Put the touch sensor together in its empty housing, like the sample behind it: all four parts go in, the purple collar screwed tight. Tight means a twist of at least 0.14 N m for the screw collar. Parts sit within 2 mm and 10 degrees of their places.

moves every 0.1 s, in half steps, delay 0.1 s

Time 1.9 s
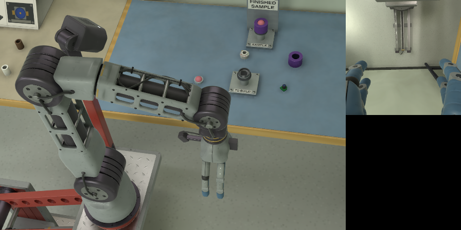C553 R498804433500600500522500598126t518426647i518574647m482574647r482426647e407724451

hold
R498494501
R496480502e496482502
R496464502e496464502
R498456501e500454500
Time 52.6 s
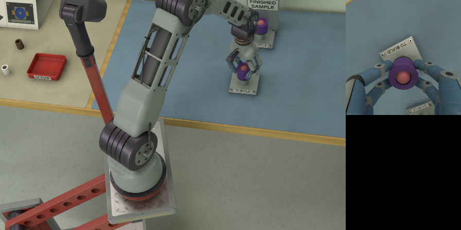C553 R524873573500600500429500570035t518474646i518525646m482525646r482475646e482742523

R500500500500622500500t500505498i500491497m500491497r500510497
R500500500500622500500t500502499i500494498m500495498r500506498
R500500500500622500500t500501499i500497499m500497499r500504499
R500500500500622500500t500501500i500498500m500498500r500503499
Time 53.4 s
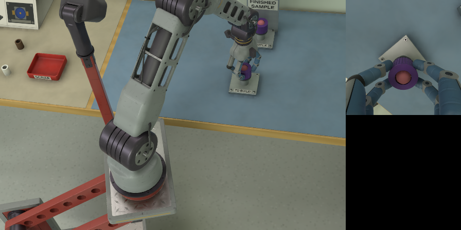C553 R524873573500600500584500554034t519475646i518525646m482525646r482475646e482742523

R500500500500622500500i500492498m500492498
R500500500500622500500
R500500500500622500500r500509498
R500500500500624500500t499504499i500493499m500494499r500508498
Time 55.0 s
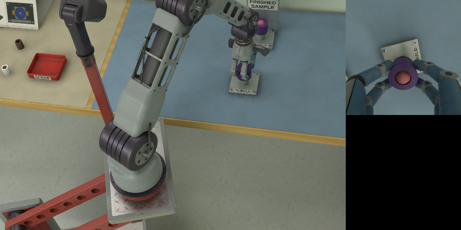C553 R524873573500600500457500410034t518475646i518525646m482524646r482475646e482742523

R502500499500496500500t500501500i500498500m500498500r500502500
R502500499500490500500t501500500i500501500m500500501r500499500
R500500500500480500500m500501500
R500500500500468500500t500499500r500499500
R500500500500448500500t500498500i500501500m500501500
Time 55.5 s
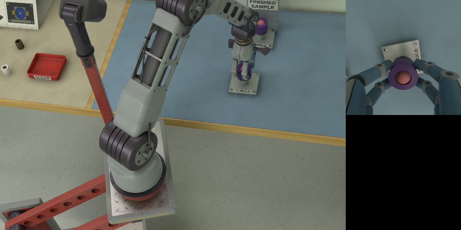C553 R524873573500600500464500407036t519474646i518526646m482526646r482473646e482742523

R500500500500426500500t500496500i500503500m500503500r500498500
R500500500500404500500t500496500i500504500m500504500r500496500
R500500500500390500500i500503500
R500500500500382500500i500502500m500503500
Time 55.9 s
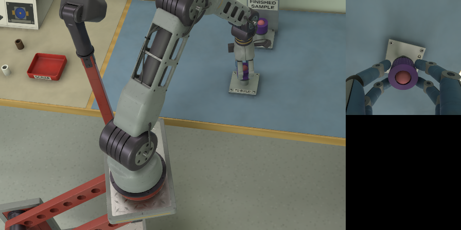C553 R524873573500600500515500401043t519470646i518529646m482528646r482471646e482742523

R500500500500380500500t499499500i500502500
R500500500500380500500r500499500
R500500500500380500500m500501500
R500500500500380500500
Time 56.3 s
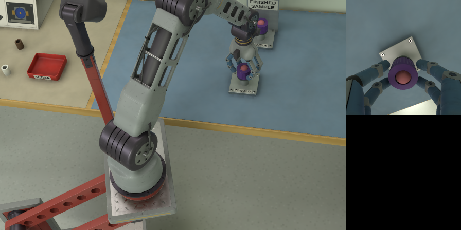C553 R524873573500600500585500447047t518469646i518531646m482531646r482469646e482742523

R500500500500382500500
R500500500501382502500
R500500500501380502500
R500500500500380500500
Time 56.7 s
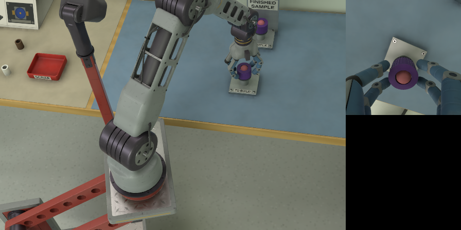C553 R524873573500600500595500531047t518469646i518532646m482532646r482468646e482742523

R500500500500380500500
R500500500500380500500
R500500500500380500500
R500500500500380500500
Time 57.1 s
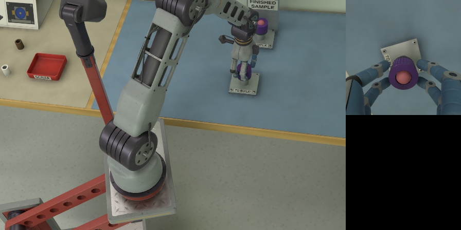C553 R524873573500600500536500593047t518469646i518532646m482532646r482468646e482742523

R500500500500382500500
R500500500500382500500
R500500500500384500500
R500500500500400500500
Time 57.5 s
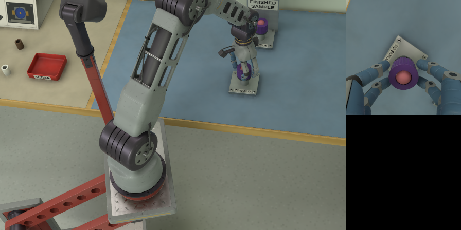C553 R524873573500600500452500588047t518469646i518532646m482532646r482468646e482742523

R500500500500424500500
R500500500500458500500
hold
hold
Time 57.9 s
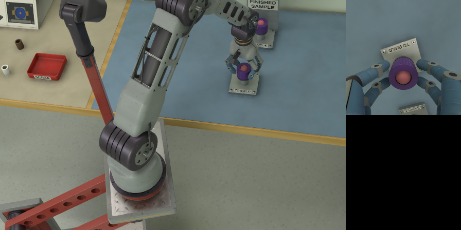C553 R524873573500600500412500548047t518469646i518532646m482532646r482468646e482742523

hold
R500500500500504500500t500503500i500497500m500497500r500503500
R500500500500510500500t500504500i500496500m500496500r500505500
R500500500500516500500m500496500
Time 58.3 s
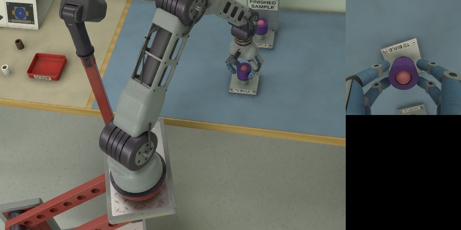C553 R524873573500600500413500549046t518469646i518531646m482531646r482469646e482742523

R500500500500522500500t500504500i500496500m500496500r500504500
R500500500500540500500i500496500m500496500r500503500
R500500500500560500500t500507499i500490498m500490498r500510498
R500500500500586500500t500516494i500477492m500476491r500524491
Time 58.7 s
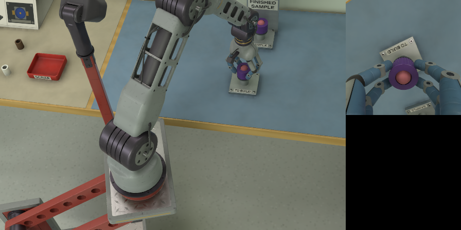C553 R524873573500600500423500564037t518474646i518527646m482527646r482474646e482742523

R500500500500606500500t500522491i500469487m500467486r500532486
R500500500500616500500t500517493i500474490m500474489r500526489
R500498500500618500500t500514495i500479492m500478492r500522492
R500498500500618500500t500512497i500482494m500481494r500519494
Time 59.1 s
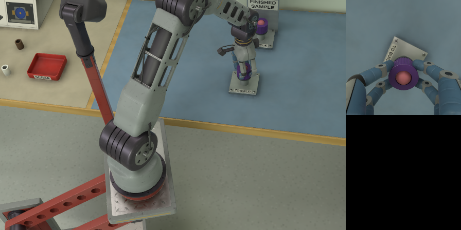C553 R524873573500600500485500599032t519477645i518524645m482524645r482477645e482742523

R500498500500618500500t500510497i500483495m500483495r500517495
R500498500500618500500i500484495m500484495r500516495
R500498500500618500500t499509497i500486496m500486496r500515495
R500498500500618500500t499508498i500487496m500487496r500514496
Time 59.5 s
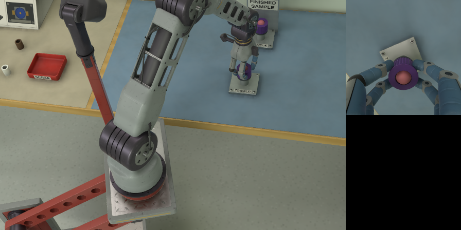C553 R524873573500600500565500576032t519476646i518524646m482524646r482476646e482742523

R500498500500618500500t499507498i500488497r500513496
R500500500500618500500i500489497m500488497
R500500500500618500500t500507498m500489497r500512497
R500500500500618500500
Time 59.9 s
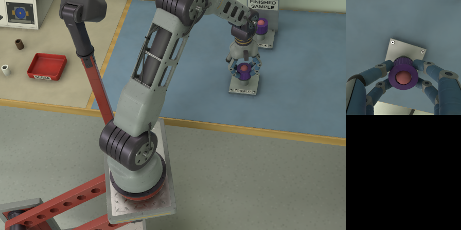C553 R524873573500600500600500499033t518475646i518524646m482524646r482476646e482742523

R500500500500614500500i500490497r500511497
R500500500500590500500
R500500500499564498500
R500500500499552498500
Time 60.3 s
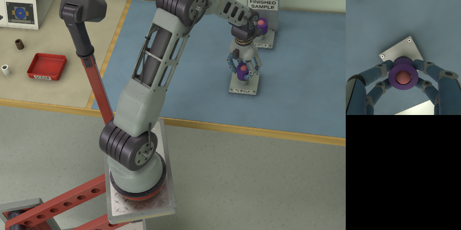C553 R524873573499600500570500429033t519475646i518525646m482525646r482476646e482742523

R500500500500550500500
R500500500500548500500
R500500500500548500500
R500500500500550500500
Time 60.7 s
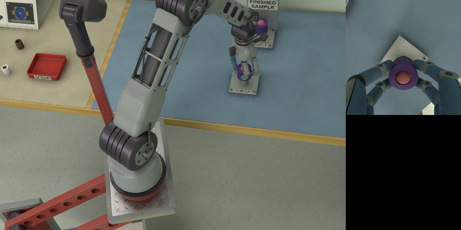C553 R524873573500600500540500408033t519475646i518524646m482525646r482476646e482742523

R500500500500548500500
R500500500500492500500
hold
hold
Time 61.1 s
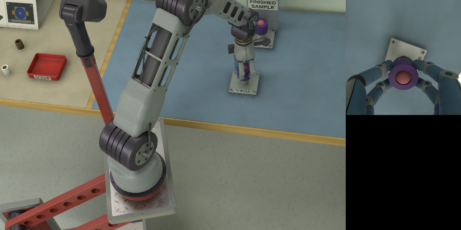C553 R524873573500600500520500402033t519476646i518525646m482524646r482476646e482742523

hold
hold
R500500500500512500500
R500500500500524500500
R500500500500518500500
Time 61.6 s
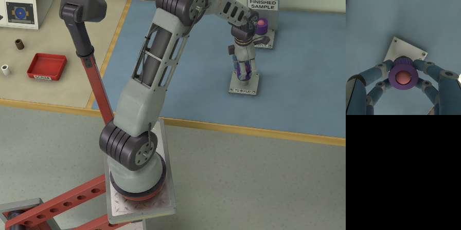C553 R524873573500600500522500402033t519476646i518525646m482524646r482476646e482742523

hold
R500500500500502500500
hold
Rt500506498i501492498m501491497r501509497
R500498500t500502499i500497499m500497499r500503499
R500496500t500499500i500501500m500501500r500499500
R500488500
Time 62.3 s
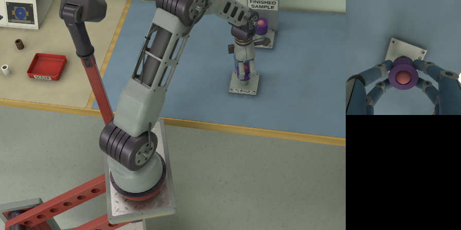C553 R524873573500600500515500401035t519474646i518525646m482525646r482475646e482742523

R500474500t500499500i500501500r500499500
R500448500m500501500
R500426500t500497500i500502500m500503500r500498500
R500406500t500493500i500507500m500507500r500493500
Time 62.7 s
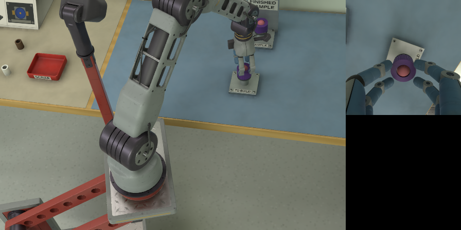C553 R524865573500600500514500401038t519473646i518527646m482527646r482474646e480740521

R501402502t500492500i500508500m500508500r500491500
R501410502
R500430500i500504501
R500460500
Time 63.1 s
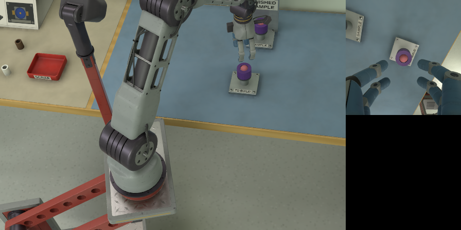C553 R524846573500600500514500401053t519465646i518534646m482534646r482466646e474732513

R500486500m500501501
hold
hold
hold
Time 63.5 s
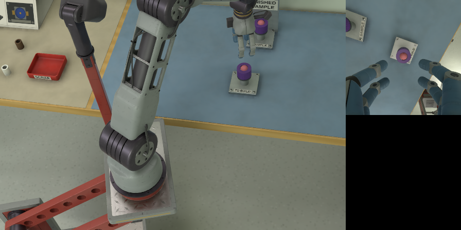C553 R524843573500600500514500401055t519465646i518536647m482536647r482465646e472731512

hold
hold
hold
hold
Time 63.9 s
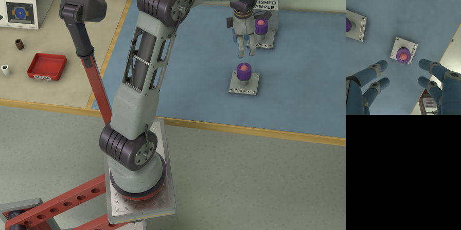C553 R524843573500600500514500401055t519465646i518536647m482536647r482465646e472731512

hold
hold
hold
hold
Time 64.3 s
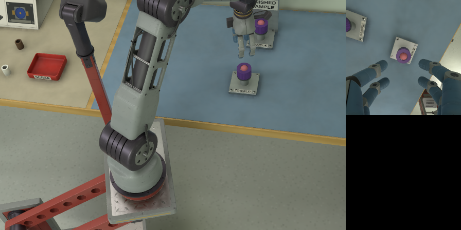C553 R524843573500600500514500401055t519465646i518536647m482536647r482465646e472731512

done
